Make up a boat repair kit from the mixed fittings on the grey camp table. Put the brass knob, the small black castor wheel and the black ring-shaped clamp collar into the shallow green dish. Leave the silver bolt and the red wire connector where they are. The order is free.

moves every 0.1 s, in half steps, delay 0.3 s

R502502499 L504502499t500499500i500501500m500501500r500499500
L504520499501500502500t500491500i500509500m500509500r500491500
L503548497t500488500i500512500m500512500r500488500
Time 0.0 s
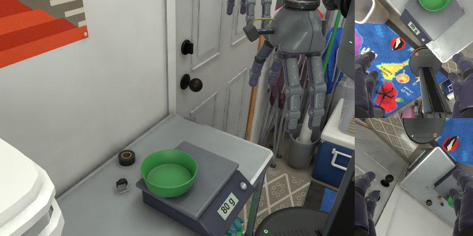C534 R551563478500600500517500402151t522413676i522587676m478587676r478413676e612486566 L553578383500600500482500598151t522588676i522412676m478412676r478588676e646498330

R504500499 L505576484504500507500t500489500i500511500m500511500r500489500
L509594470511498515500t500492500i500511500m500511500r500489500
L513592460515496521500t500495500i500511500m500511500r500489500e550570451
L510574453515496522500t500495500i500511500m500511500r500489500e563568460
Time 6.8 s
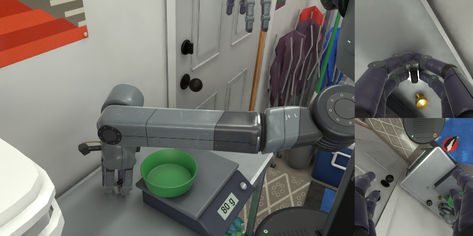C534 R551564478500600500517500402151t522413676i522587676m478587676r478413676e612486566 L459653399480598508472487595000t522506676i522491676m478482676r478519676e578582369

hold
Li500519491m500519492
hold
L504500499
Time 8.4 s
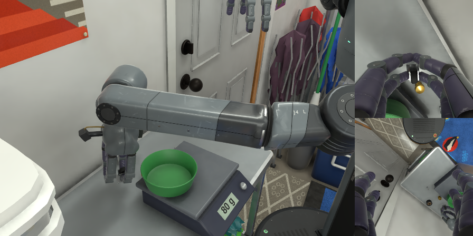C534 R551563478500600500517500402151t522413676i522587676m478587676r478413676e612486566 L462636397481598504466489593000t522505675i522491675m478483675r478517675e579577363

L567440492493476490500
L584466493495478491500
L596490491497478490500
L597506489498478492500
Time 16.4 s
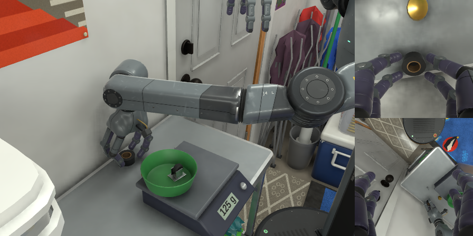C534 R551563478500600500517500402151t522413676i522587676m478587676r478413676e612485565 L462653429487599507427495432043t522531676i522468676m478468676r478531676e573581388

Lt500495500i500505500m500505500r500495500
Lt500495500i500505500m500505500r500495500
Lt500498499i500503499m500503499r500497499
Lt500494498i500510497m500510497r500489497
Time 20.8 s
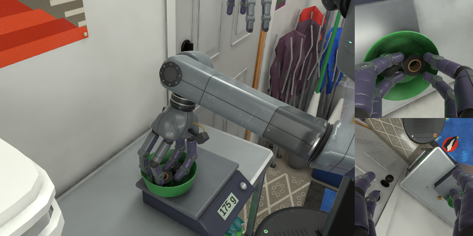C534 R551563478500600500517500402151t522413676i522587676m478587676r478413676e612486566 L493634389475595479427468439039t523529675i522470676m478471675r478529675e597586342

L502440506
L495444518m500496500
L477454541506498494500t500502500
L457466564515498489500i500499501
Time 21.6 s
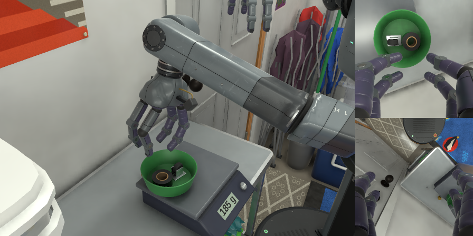C534 R551563478499600500517500402151t522413676i522587676m478587676r478413676e612486566 L485617402483598489426480436048t522534675i522467676m478467675r478533675e584579355

L483580520516496491500
L497582503510498497500
L504566492
L508544491503498501500
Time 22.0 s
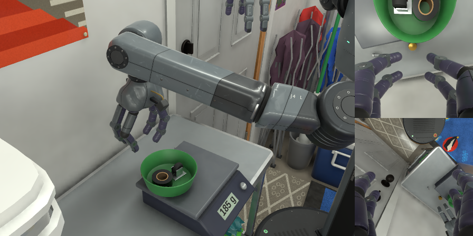C534 R550564479500600499517499402151t522413676i522587676m478587676r478413676e612486566 L475632415496600503427499432048t522534675i522467676m478466676r478534675e578580368

L506522494
L506508498501500502500
hold
hold
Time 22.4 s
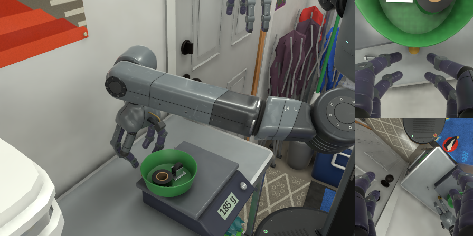C534 R552563477499600500517500402151t522413676i522587676m478587676r478413676e612486565 L476640414496600505427500431048t522534675i522467676m478466676r478534675e579584369

hold
L499504503
L500504500
L500502500
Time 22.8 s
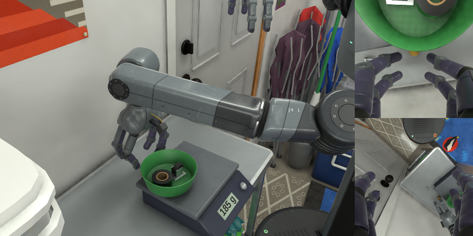C534 R551563478500600500517500402151t522413676i522587676m478587676r478413676e612486566 L476640414495600505427500432048t522534675i522467676m478466676r478534675e578583370

hold
hold
hold
L508500493
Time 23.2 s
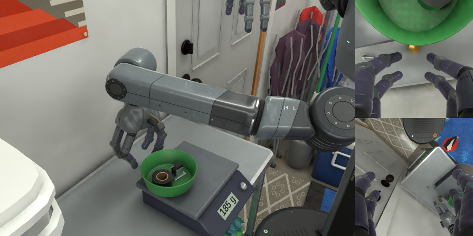C534 R550564479500600500517500402151t522413676i522587676m478587676r478413676e612486566 L475640415496600505427500432048t522534675i522467676m478466676r478534675e578583370

L505508496
L502528499
L501544502t500496501i500506500m500506500r500496501
L499548504
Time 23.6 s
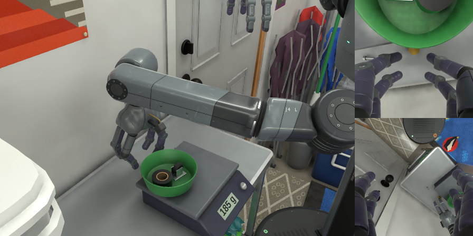C534 R551563477499600500517500402151t522413676i522587676m478587676r478413676e612486565 L476641414495600505427500432048t522534675i522467676m478466676r478534675e579584369

L499542503t500496500i500506499r500496500
L501532502t500494500i500506500m500506500r500494500
L504520499t500494500i500506500m500506500r500494500
L507510496m500506500
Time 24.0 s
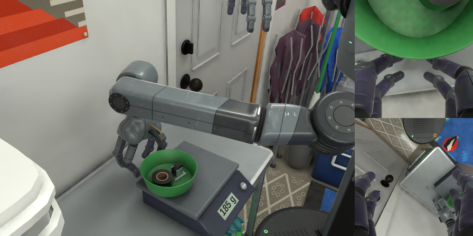C534 R551564478500600500517500402151t522413676i522587676m478587676r478413676e612486566 L475651415496600505427500432038t522530676i522473676m478472676r478530676e579586372

Lt500495500i500506500m500506500r500494500
L506500494t500499500i500501500m500506500r500494500
Lm500506500r500494500
Lm500506499r500494499
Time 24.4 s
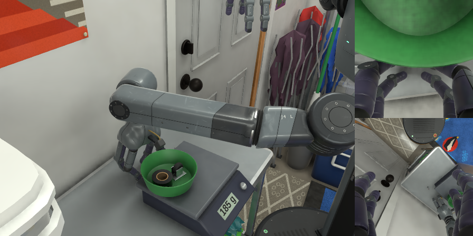C534 R550564479500600500517500402151t522413676i522587676m478587676r478413676e612486565 L475653415496600505427500432029t522524676i522477677m478478676r478524676e579587371

Lm500506499r500494499
Lm500506500r500495500
Lr500496500
Lm500504500r500496500
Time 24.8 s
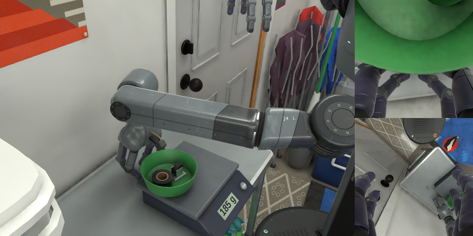C534 R551563477499600500517500402151t522413676i522587676m478587676r478413676e612486565 L475653414495600505427500432029t522525677i522476677m478485676r478517676e579587371

Lm500505500r500495500
Lm500505500
Lm500504500r500495500
Lr500495500
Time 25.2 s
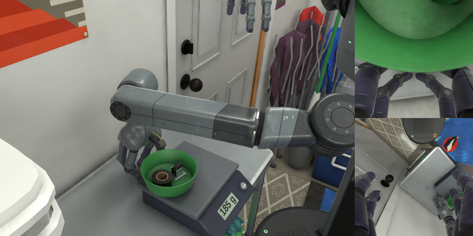C534 R551564478500600500517500402151t522413676i522587676m478587676r478413676e612486566 L475653415495600505427500432029t522525676i522476677m478490676r478512676e579587372

Lt500494498i500508497m500506497r500495497
Lt500490497i500514496m500511495r500490495
Lt500492498i500511497m500509496r500492496
Lt500493498i500511497m500509496
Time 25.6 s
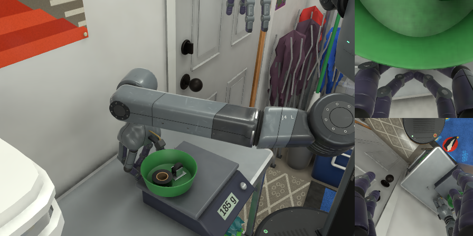C534 R551563478500600500517500402151t522413676i522587676m478587676r478413676e612486565 L475653415495600505427500432027t522524676i522477676m478493676r478509676e579587371

Lr500492496
Lt500492497m500510495r500491496
Li500512496
hold
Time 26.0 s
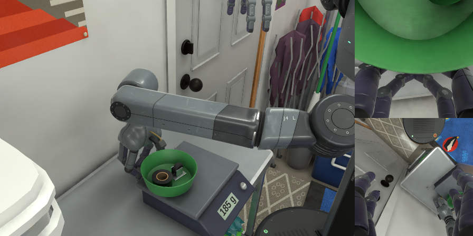C534 R551563478500600500517500402151t522413676i522587676m478587676r478413676e612486566 L475653414495600505427500432026t522523676i522478676m478494676r478509675e579587371

L504500499t500492497m500511495r500490495
L507498496t500491497i500513495
L508496493r500489495
Li500514495m500512495
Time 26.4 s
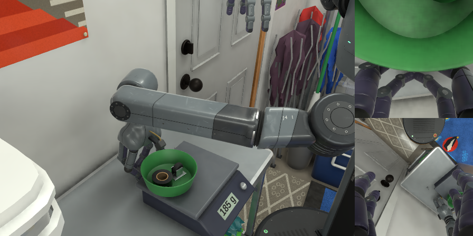C534 R551564478500600500517500402151t522413676i522587676m478587676r478413676e612486566 L475653415495600505427500432026t522523676i522478676m478494675r478508675e579587372

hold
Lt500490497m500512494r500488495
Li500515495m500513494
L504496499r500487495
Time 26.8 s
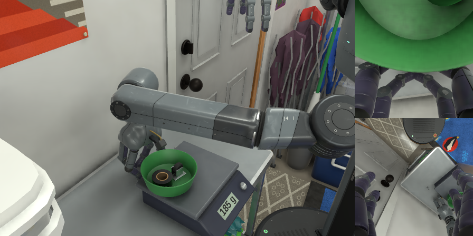C534 R551563478500600500517500402151t522413676i522587676m478587676r478413676e612486565 L476652414495600505427500432025t522523676i522478676m478494675r478508675e580587370

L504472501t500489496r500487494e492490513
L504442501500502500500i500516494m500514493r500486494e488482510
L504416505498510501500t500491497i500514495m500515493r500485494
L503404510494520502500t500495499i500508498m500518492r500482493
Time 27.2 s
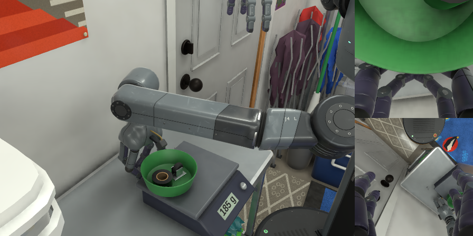C534 R551563478500600500517500402151t522413676i522587676m478587676r478413676e612486566 L476648414495600505427500432009t522516674i522487673m478494675r478508675e580587370

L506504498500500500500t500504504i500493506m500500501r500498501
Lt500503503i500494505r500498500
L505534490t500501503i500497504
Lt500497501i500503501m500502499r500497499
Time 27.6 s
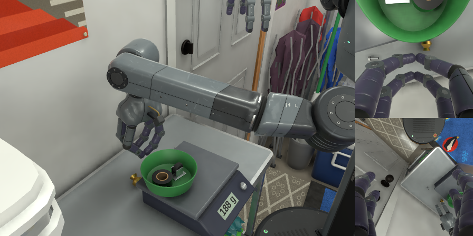C534 R551563479500600500517500402151t522413676i522587676m478587676r478413676e612486566 L477641415496600504425499434003t522513674i522491674m478493677r478509677e578583369

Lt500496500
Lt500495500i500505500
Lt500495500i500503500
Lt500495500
